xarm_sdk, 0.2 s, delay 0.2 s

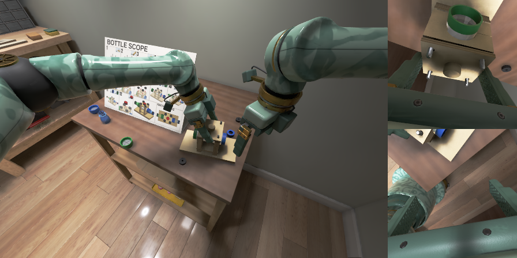R 454 -137 925, 1 1 -100, 63 -78 0, 108. L 542 -37 866, -10 -46 -88, 98 -20 -1, 85. Base. Head 3 48. Camera 215 4 1220, 67 3 -74, 5 -100 0
right.set_servo_cartesian([453.6, -137.5, 924.9, -179.8, -1.0, 38.8])
right.set_gripper_position(835)
left.set_servo_cartesian([541.6, -37.1, 866.0, -179.5, 27.9, 78.5])
left.set_gripper_position(656)
base.move(0.0, 0.0, 0.0)
head.move(3.0, 47.7)

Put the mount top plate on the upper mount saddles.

right.set_servo_cartesian([453.6, -137.5, 924.9, -179.9, -1.0, 38.6])
left.set_servo_cartesian([541.8, -36.6, 861.8, -179.7, 27.9, 78.4])
left.set_gripper_position(742)
